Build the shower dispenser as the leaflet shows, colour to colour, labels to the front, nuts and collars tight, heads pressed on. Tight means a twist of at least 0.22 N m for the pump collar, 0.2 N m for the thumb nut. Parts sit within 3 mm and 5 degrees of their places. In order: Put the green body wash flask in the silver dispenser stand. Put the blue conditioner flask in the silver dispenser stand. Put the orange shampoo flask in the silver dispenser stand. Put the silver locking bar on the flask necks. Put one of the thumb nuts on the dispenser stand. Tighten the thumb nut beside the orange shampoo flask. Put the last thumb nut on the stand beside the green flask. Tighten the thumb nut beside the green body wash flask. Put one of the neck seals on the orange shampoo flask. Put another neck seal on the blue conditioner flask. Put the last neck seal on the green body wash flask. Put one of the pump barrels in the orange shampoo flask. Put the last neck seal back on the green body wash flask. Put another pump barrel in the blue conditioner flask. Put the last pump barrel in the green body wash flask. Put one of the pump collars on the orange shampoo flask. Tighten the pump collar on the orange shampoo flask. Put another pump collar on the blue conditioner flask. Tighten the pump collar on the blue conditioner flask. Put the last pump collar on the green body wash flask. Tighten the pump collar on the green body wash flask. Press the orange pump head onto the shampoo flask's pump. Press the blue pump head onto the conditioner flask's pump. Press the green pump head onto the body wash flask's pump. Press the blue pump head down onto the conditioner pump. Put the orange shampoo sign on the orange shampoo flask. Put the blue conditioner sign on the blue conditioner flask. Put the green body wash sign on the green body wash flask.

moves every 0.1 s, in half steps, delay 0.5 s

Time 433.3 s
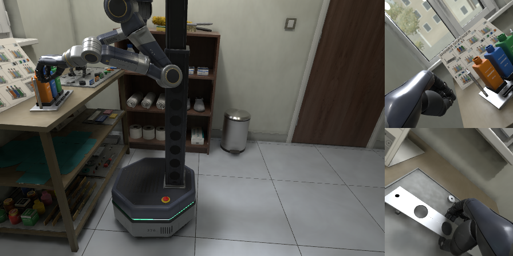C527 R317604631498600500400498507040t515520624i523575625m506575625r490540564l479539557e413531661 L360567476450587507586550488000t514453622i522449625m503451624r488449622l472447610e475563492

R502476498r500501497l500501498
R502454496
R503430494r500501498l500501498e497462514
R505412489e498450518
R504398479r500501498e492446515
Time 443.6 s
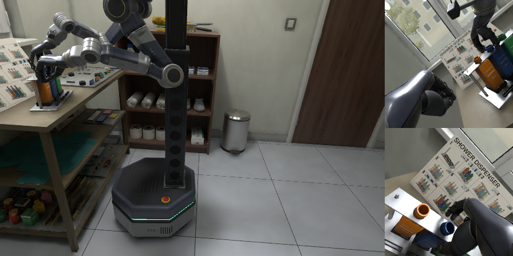C527 R326571528496600502401496483055t515512624i524582625m506582625r490541566l479539559e372549602 L360567475450587507586550488000t514453622i522449625m503451624r488449622l472447610e478561485

Le508464441
Le504464443
Le502464445
Le499466450
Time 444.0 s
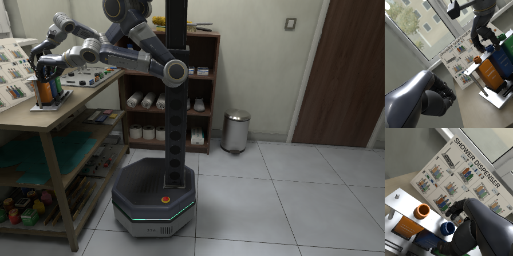C527 R326571528496600502401496483055t515512624i524582625m506582625r490541566l479539559e372549602 L360567475451587507586550488000t514453622i522449625m503451624r488449622l472447610e482554471

Le497468456
Le494470460
Le494472462
Le492474467
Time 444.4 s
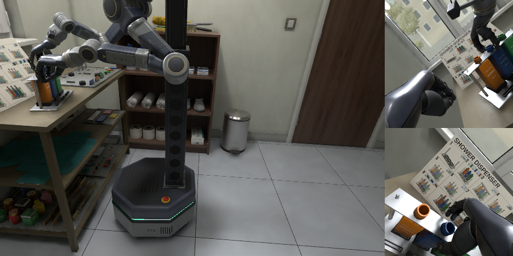C527 R326571528496600502401496483055t515512624i524582625m506582625r490541566l479539559e372549602 L360567475450587507586550488000t514453622i522449625m503451624r488449622l472447610e484546458

Le491474469
Rt500501500i500499500m500499500 Le491476473
R502486502t500505500i500495500m500495500 L501504512
R502466502 L499514530500498500500e497540528
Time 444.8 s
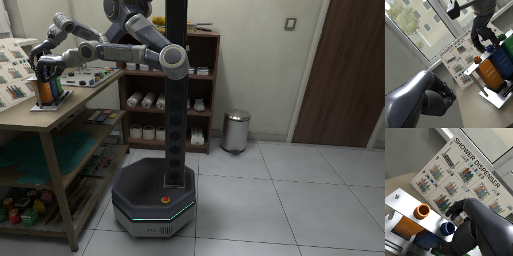C527 R326571528496600502401496483055t515512624i524582625m506582625r490541566l479539559e372549602 L360567475450587507586550488000t514453622i522449625m503451624r488449622l472447610e483539449

R504450516t500505500i500495500m500495500 L495522549500496502500e496570561
R508442537500498500500t500504500i500496500m500496500 L491528565500494504500e495582587
R511454563500494498500t500501500i500499500m500499500 L490530573500494504500e492578599
R511478587500490498500t500509499i499495499m500496499r500500498l500501499 L486530578500494504500e490564598
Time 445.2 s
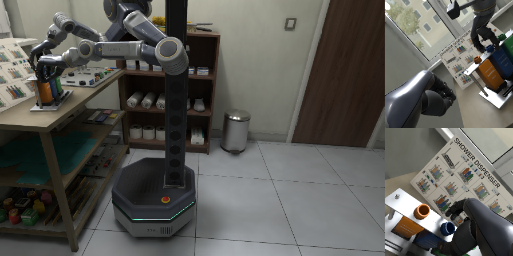C527 R326570528496600502401496484052t515513624i524580626m506580625r490541566l479539559e372549602 L360568476450587507586550488000t514453622i522449625m503451624r488449622l472447610e481535444

R511502601500488498500t499502500i500499500m500499500r500499500l501500500 L486532578500496502500e488548592
R509516604500486500500t500507499i499495499m500496499r500500499l500500499 L486532578500496502500e489534588
R509522602500486500500t500497501i500501501m500501501r500500501l500500501 L488534578500496504500e491524583
R510522599500486498500i500501500 L492536577500496504500
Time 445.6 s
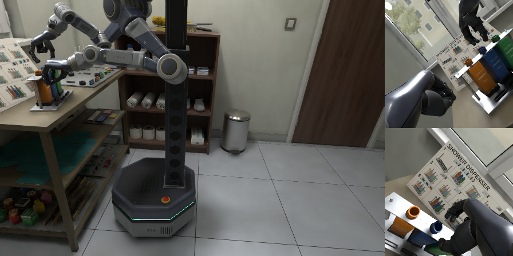C527 R327559535496600502402497481042t516518624i524575626m506575625r490541566l479539559e370546607 L357574489448585505585552492000t514453622i522449625m503451624r488449622l472447610e481551462

R511522601500486498500 L492534577500496504500
R511522601500486498500e585524547 L490532575500496504500
R511522601500488500500e583518540 L483534572500496504500
R514522599500488500500 L477538567502496504500e475506565
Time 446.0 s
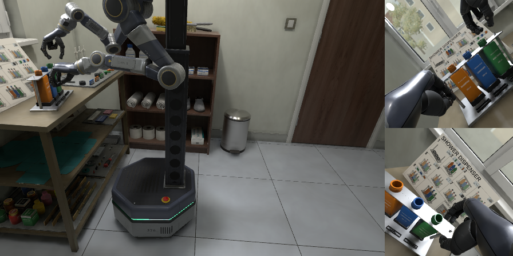C527 R329561557496600501404497472034t515523624i523572625m506572625r490540565l478539559e384553624 L354581505446584502584554496000t514453622i522449625m503451624r488449622l472447610e479560483

R516522599502486498500 L468540544e459524516
R513520601502486498500 L461538512e455532489
R513520601500486498500 L469534495
R512520599500486500500 L485528494
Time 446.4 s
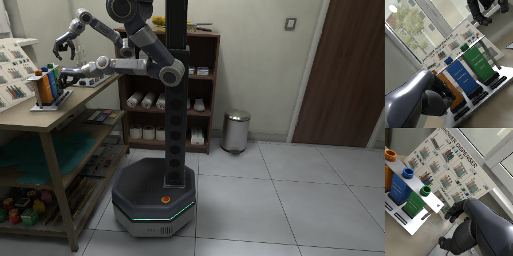C527 R331566580497600500408497462039t515520625i524574625m506574626r490540566l478539560e403559635 L350589522444583500583556499000t514452622i522449625m503451624r488449622l472447610e477560503

R512520599502486500500 L498520496
R511520601502486498500 L500514498
R508520600500486498500 L500512500
R508520600500486500500 L500512500
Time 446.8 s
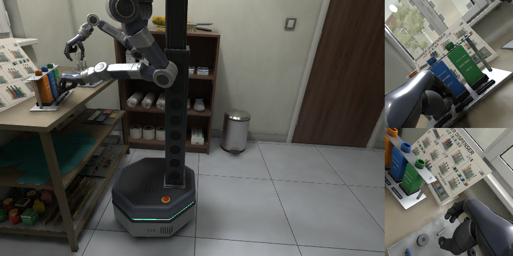C527 R334572603498600500412498452039t515520625i524574625m506574626r490540566l478539560e418561639 L343598527443582500582557500000t514452622i522449625m503451624r488449622l472447610e469565505

R508520600502486500500e509474529 L502512498
R508520600502486500500e502470534 L502510496
R510522599502486500500e495472531 L502508496t505477488i497520491m502508497r500504500l500504500
R510524597500486498500e489470527 Lt504482492i497517493m502506498
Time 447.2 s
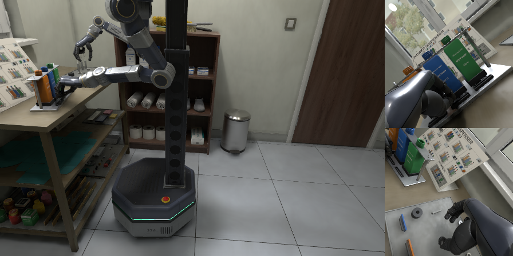C527 R336576625499600499418498443039t515520625i524574625m506574626r490540566l478539560e425559642 L342602527443582500582557500000t514452622i522449625m503451624r488449622l472447610e467566506

R509524588502486498500e485470526 Lt504488494i498515494m502505498
R508524572502488500500e484476520 L500510498t503493497i497511496m501504499
R505528550502492500500e487484511 Lt502498500i496505498m500502500
R503528528 Lt501500500
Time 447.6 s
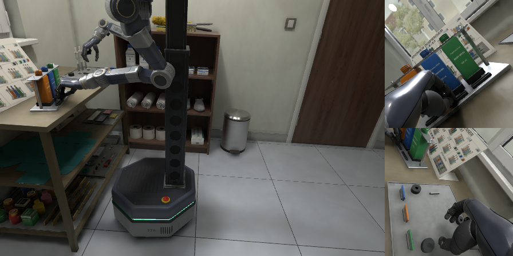C527 R338581648499600500424499435039t515520625i524574625m506574626r490540566l478539560e426554648 L342603527442582500582558500000t514452622i522449626m503451624r488450622l472447610e467566506

R501522512502498500500 Li498505498
hold
hold
hold
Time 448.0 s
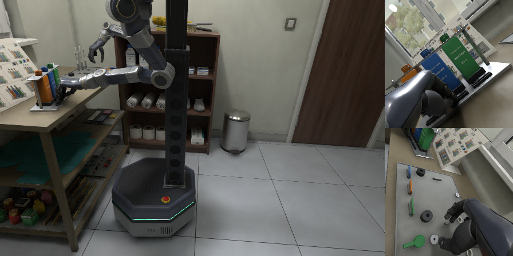C527 R339587664500600499430499428039t515520625i524574625m506574626r490540566l478539560e422548653 L342603527442582500582558500000t514453622i522451625m504451625r488453622l472451610e467566506

hold
hold
R500498496
hold
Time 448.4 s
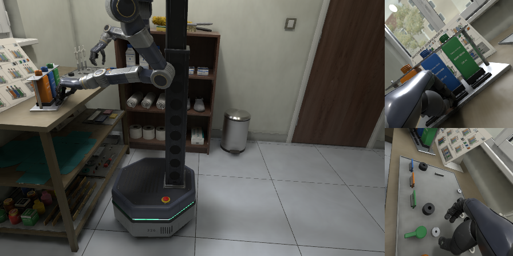C527 R339590666500600500431500428039t515520625i524574625m506574626r490540566l478539560e422548652 L342603527442582500582558500000t513453622i521451625m504450625r488453622l472451610e467566506

hold
R500502498
R500518498
R500534498
R500544498
R500546500
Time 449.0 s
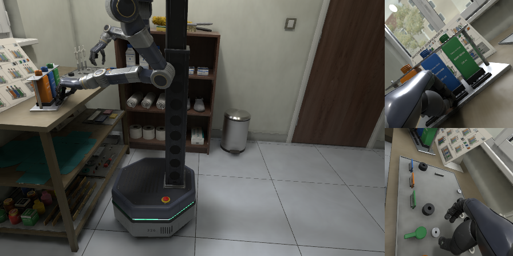C527 R339590665500600500431500428039t515520625i524574625m506574626r490540566l478539560e422548652 L342603527442582500582558500000t513453622i521451625m504450625r488453622l472451610e467566506

R502536500
R502526498
R502520498
R500514498
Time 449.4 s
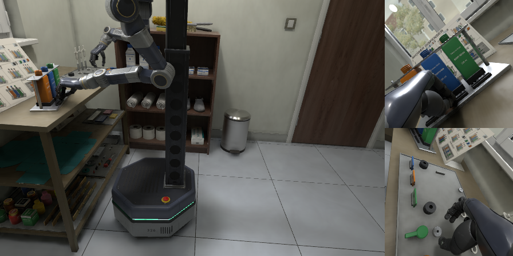C527 R339596666500600500431500428039t515520625i524574625m506574626r490540566l478539560e421550651 L342603527442582500582558500000t513453622i521451625m503450625r488453622l472451610e467566506

R500506498
hold
hold
Rt500505500i500496500m500495500
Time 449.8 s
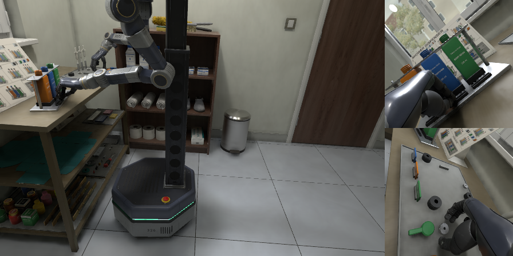C527 R339604666500600500431500428039t515520625i524574625m506574626r490540566l478539560e420552649 L342603527442582500582558500000t513453622i521451625m503450625r488453622l472451610e467566506

Rt500512500i500489500m500488500
Rt500509500i500491501m500491500
Rt500509498i500496499m500496498r500500499l501500499
Rt502520493i499491497m500491496r500500497l501500497
Rt502525491i498488496m500488495
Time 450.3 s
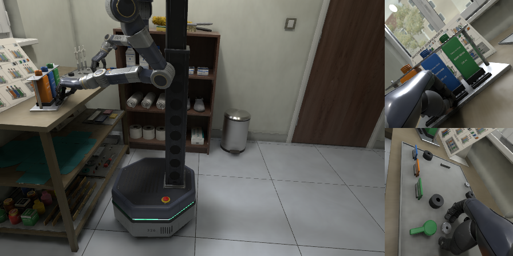C527 R339605666500600500431500428039t515520625i524574625m506574626r490540566l478539560e420552649 L342603527442582500582558500000t513453622i521451625m504450625r488453622l472451610e467566506

Rt503528489i498485495m499485494r500500497l501500497
Rt503528488i498484494m499485493r500500497l501500497
Rt503527489i498485495m499486494
Rt503525490i498487496m500487495r500500497l500500498
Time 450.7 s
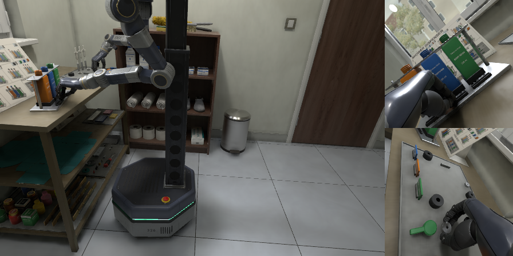C527 R339605666500600500431500428020t515530624i524565625m506565625r490540566l479539559e420552649 L342603527442582500582558500000t513453622i521451625m504450625r488453622l472451610e467566506

Rt502524491i497488496m500489495r500501497l500500498
R500496498t502520493i498489497m500490496l500500498
R500478496t502518494i498490497m500491496r500501497l500501498
R501456490t501516495i499491498m500492497
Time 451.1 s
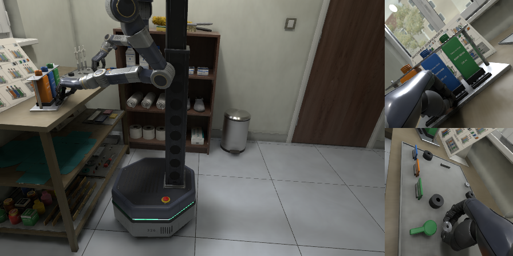C527 R339605666500600500431500428016t515532624i524564625m506563624r490540562l479539555e420552649 L342603527442582500582558500000t513453622i521451625m504450625r488453622l472451610e467566506

R501442470500494500500t501515495i498492497m500493497r500501498e509492511
R499436448500488500500t501515495l500501499e507492509
R496442424500482500500t501514496i498493498m499494498r500501499e500498502
R494452406498478500500t501515495m499493497r499501499l500501499
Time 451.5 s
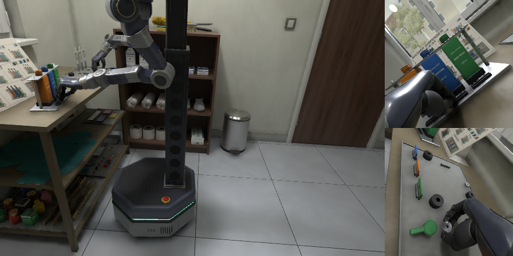C527 R339605665500600500431500428016t515532624i524564625m506563625r490541559l479539553e420552649 L342603527442582500582558500000t513453622i521451625m504450625r488453622l472451610e467566506

R495464396498476500500t502518494i499491498m500492497
R497472394500474498500
R497474394500474498500t502519494i499489497m500490497r500501500e481504494
R497476392500476500500t502518494e477502494
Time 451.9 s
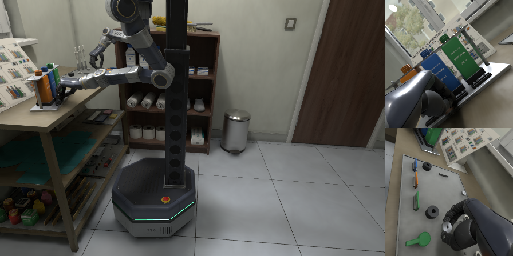C527 R339592658500600501436500424017t515532624i523564625m506563625r490542557l478541551e422551650 L342603527442582500582558500000t513453622i521451625m503450625r488453622l472451610e467566506

R496476390498476500500e473502491
R498476390498474500500t502516495i498491497m500492496e465502490
R501478391500474500500t501515496i498492498m500493497e461498490
R501476393500476500500t501514496i499493498e457496488
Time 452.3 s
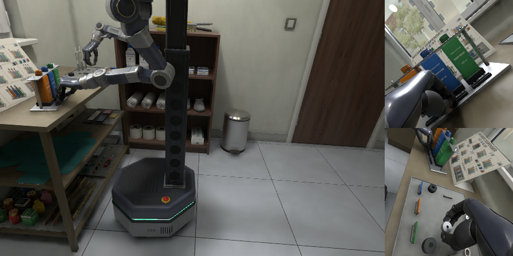C527 R338584635500600500451500413017t515532624i524564625m506563625r489543556l478541551e419553648 L342603527442582500582558500000t513453622i521451625m504450625r488453622l472451610e467566506

R499474394498476500500e448492487
R497476394498476500500t501513496m500494498e442488484
R495476392500474500500i499494498e434482481
R493476392500474500500t501512497m500495498e429478473
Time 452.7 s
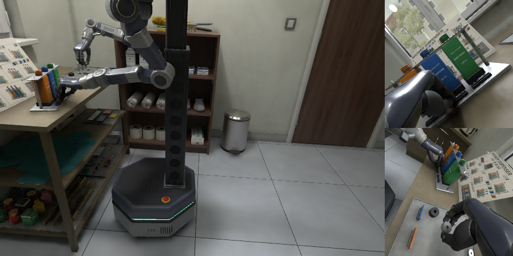C527 R337579611500600500469500405017t515531624i524564625m506563625r490543556l478541551e411553646 L342603527442582500582558500000t513453622i521451625m504450625r488453622l472451610e467566506

R493474394500476500500t501511497e428478467
R493474396498476500500e428476461
R495476394498476500500e429474455
R497476392500476502500e430472445
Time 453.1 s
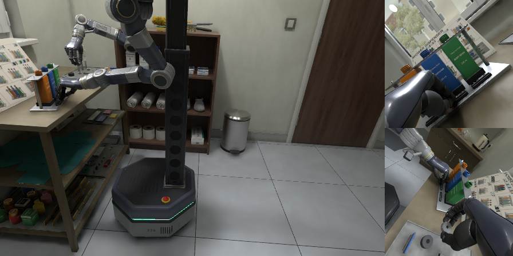C527 R336574588500600500487500401017t515531624i524564625m506563625r490543556l478541551e398550643 L342603527442582500582558500000t513453622i521451625m503450625r488453622l472451610e467566506

R496474390500476502500e433468437
R496474390498476500500e434464429
R497474392498476500500e439462422
R497472392498474502500e447460415
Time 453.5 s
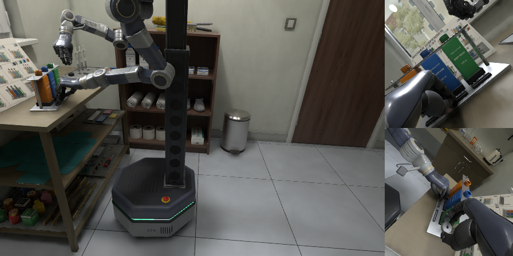C527 R335569564501600500507500400017t515531624i524564625m506563625r490543556l478541551e382544634 L342603527442582500582558500000t513453622i521451625m503450625r488453622l472451610e467566506

R497474394500476502500e456460408
R499480398500476500500e464458405
R499480400498476500500 Lt503499500i499506497
R500478401498476502500 Lt503498500i499507497
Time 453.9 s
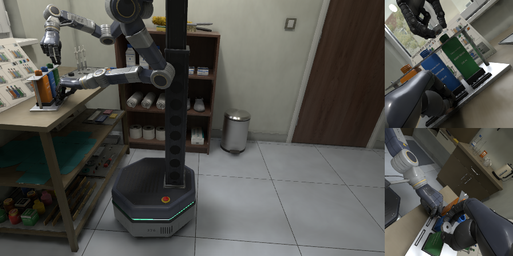C527 R334564540501600500526500403017t515531624i524564625m506563625r490543556l478541551e367536618 L342603527442582501582558500000t513453622i521451625m503450625r488453622l472451610e467566506

R499484410500476502500 Lt503497499i499508497m501504498
R498496422500480500500 Lt503496499
R498508444498488500500 Lt504495498i499508497m501505498
R499518470498494502500 L502508498t504494498
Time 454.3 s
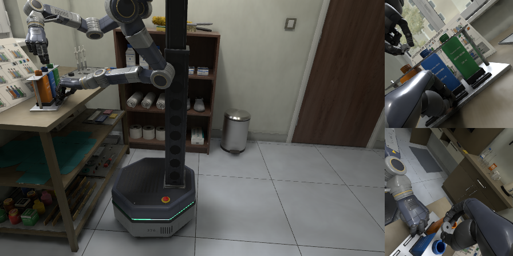C527 R333558517501600500544500410017t515531624i524564625m506563625r490543556l478541551e359526597 L342603527442582501582558500000t513453622i521451625m503450626r488453622l472451610e467566506

R497514490 Lt504493497i498509496
Lt504492497i498510496m501506497
Lt504491497
R502498500 Lt504490496i498512495
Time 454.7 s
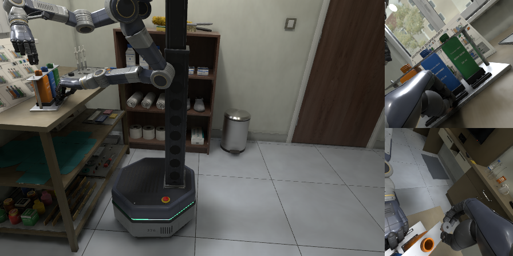C527 R332556498501600500558500418017t515531624i524564625m506563625r490543556l478541551e359519576 L342603527442582501582558500000t513453622i522451625m504450626r488453622l472451610e467566506

Lt504489495m500507497
Lt504488494
R502500502 Lt505487494i499513494m500508496
Lt504492497i499510496m501506497
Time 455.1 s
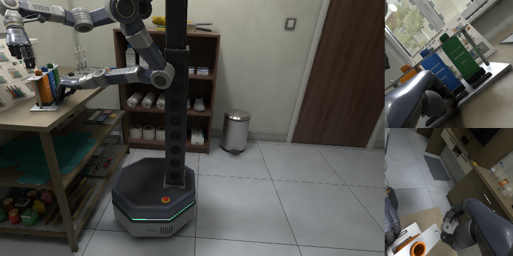C527 R332559496500600500559500419017t515531624i524564625m506563625r490543556l478541551e359519574 L342603527442582501582558500000t513452622i522451625m504449626r488453622l472451610e467566506

R502500502 Lt504498499i499506497m501504498
R502498502 Lt503501501i499504499m501503499
hold
hold
R502516504
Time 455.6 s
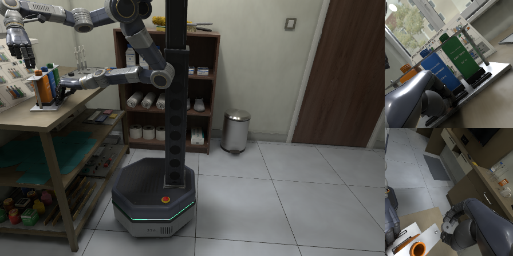C527 R332559496500600500559500419017t515531624i524564625m506563625r490543556l478541551e359519575 L342603527442582501582558500000t512452621i522452625m503450626r488453622l472451610e467566506

R501534506
R501534506
R500524504
R500512502
hold
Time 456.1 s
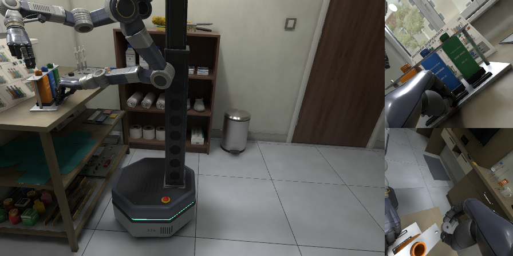C527 R332559496500600500559500419017t515531624i524564625m506563625r490543556l478541551e359520575 L342603527442582501582558500000t513452622i522451625m503449626r488453622l472451610e467566506

hold
hold
R502502500t502512497
R502504500
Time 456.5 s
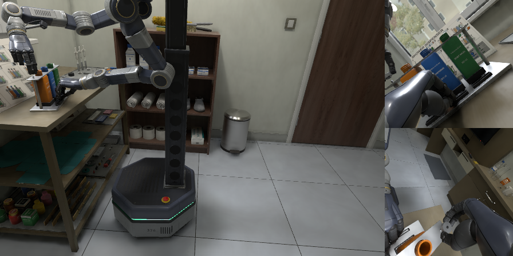C527 R332566497500600500559500419017t515531624i524564625m506563625r490543556l478541551e360523575 L342603527442582501582558500000t513452622i522451625m503449626r488453622l472451610e467566506

R502506500e498496498
R502508502e496494502
R500506502e500500502
R500506502
hold
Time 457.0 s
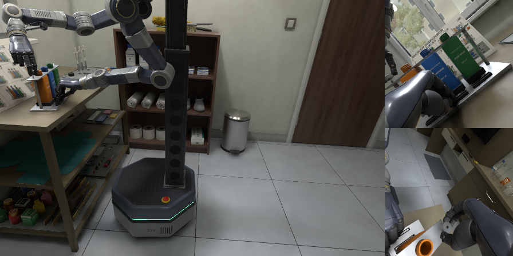C527 R332566497500600500559500419017t516531624i524564625m506563625r490543556l478541551e360523575 L342603527442582501582558500000t513452622i522451625m503449626r488453622l472451610e467566506

R502502502
hold
hold
hold
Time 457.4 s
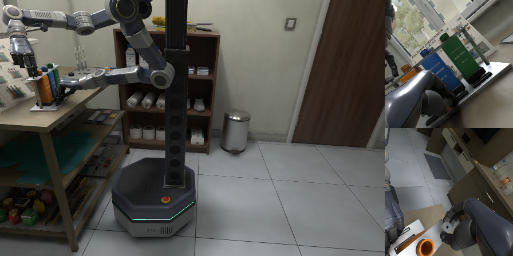C527 R332568497500600500559500419017t516531624i524564625m506563625r490543556l478541551e360523576 L342603527442582501582558500000t513452622i522451625m503449626r488453622l472451610e467566506

Rt501514496i498493498m500493497
R502498502500504500500t502521493i498489497m500489496
R502498502500510500500t502522491i498489496m500489495
R502498504500520500500t503523491i498488496m499488495
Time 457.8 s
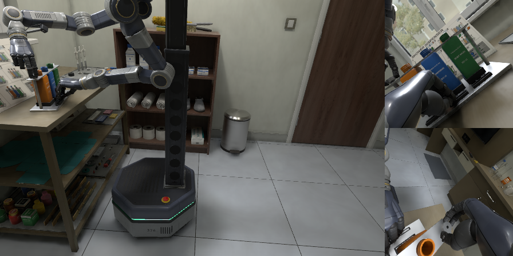C527 R332569496500600500559500419017t516531624i524564625m506564625r490543556l478541551e360523576 L342603527442582501582558500000t513452622i522451625m503449626r488453622l472451610e467566506

R502498502500546500500
R502498502500572500500m499487495
R502498502500582500500t504523491i498488496e503530568
R502498502500584500500
R502498500500584500500t503523492
